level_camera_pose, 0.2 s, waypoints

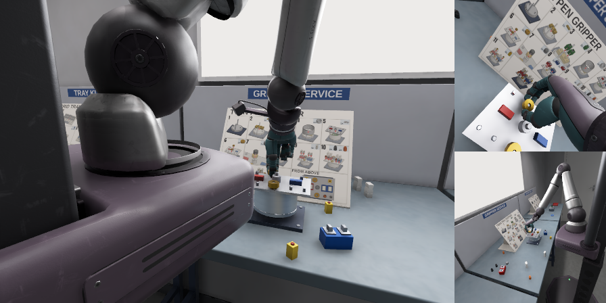R 125 199 623, -2 100 -1, 19 1 98, 18, tips 16 29 124, 24 62 125, 5 63 125, -10 43 56, -22 42 51. Base. Camera 311, 0 23 97, 100 -1 0
R531550406498600499519501598018t500500500i500500500m500500500r500500500l500500500 B500500500

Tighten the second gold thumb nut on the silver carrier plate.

R531550406500600500559500581004t502520494i498491497m500490496r500501500l501499501
